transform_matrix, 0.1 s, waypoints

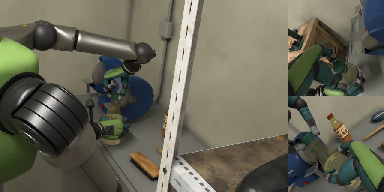R 650 127 94, 74 62 -26, 64 -77 0, 59, tips 16 9 124, 21 82 125, 5 84 125, -13 84 121, -28 81 109. L 643 124 200, 0 0 -100, 10 -100 0, 26, tips 15 -26 124, 24 -69 126, 6 -65 124, -10 -43 56, -22 -41 51. Camera -344 -695 762, 75 53 -40, 61 -79 11
right matrix: 0.199 0.644 0.739 0.650 0.170 -0.765 0.621 0.127 0.965 0.003 -0.262 0.094; gripper: 0.059; thumb: 0.016 0.009 0.124; index: 0.021 0.082 0.125; middle: 0.005 0.084 0.125; ring: -0.013 0.084 0.121; little: -0.028 0.081 0.109
left matrix: 0.995 0.098 -0.001 0.643 0.098 -0.995 0.000 0.124 -0.001 -0.001 -1.000 0.200; gripper: 0.026; thumb: 0.015 -0.026 0.124; index: 0.024 -0.069 0.126; middle: 0.006 -0.065 0.124; ring: -0.010 -0.043 0.056; little: -0.022 -0.041 0.051

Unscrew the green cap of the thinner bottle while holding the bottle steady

right matrix: 0.195 0.644 0.739 0.649 0.172 -0.765 0.621 0.127 0.966 0.006 -0.260 0.094; gripper: 0.045; thumb: 0.015 0.029 0.122; index: 0.021 0.072 0.124; middle: 0.005 0.078 0.125; ring: -0.013 0.081 0.121; little: -0.027 0.078 0.109
left matrix: 0.995 0.097 -0.001 0.643 0.097 -0.995 0.001 0.124 -0.001 -0.001 -1.000 0.220; gripper: 0.011; thumb: 0.019 -0.049 0.117; index: 0.022 -0.053 0.120; middle: 0.006 -0.058 0.122; ring: -0.010 -0.042 0.056; little: -0.021 -0.040 0.052
